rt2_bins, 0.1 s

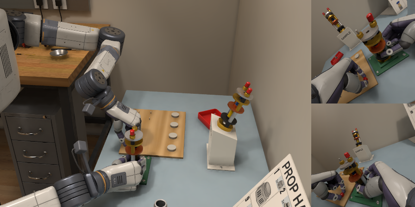R 537 -107 864, 5 93 -36, 99 -1 12, 7, tips 22 32 124, 17 64 125, 7 44 73, -10 40 64, -22 40 58. L 504 -4 844, 2 0 -100, -100 0 -2, 0, tips 15 -36 124, 16 -58 125, 6 -44 68, -10 -40 60, -21 -40 54. Base. Camera 677 -840 1475, -9 86 -50, 99 11 1

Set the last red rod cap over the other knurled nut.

0 128 128 128 128 128 128 231 128 128 128 128 128 128 128 128 128 128 128 128 128 128 128 128 128 131 128 128 128 253 128 128 128 128 128 128 128 128 128 128 128 127 128 127 127 128 128 128
